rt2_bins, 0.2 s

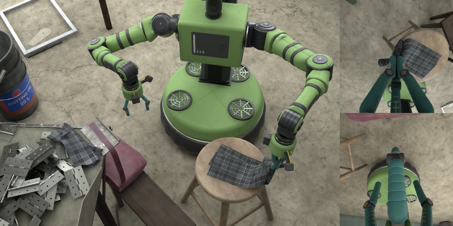R 370 -278 517, 4 2 -100, 0 -100 -2, 87. L 587 317 598, 19 -5 -98, 68 -71 17, 4. Camera 1305 186 1872, -56 -19 -81, -23 97 -7

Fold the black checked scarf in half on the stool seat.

0 145 159 130 134 119 128 54 128 128 128 128 128 128 255
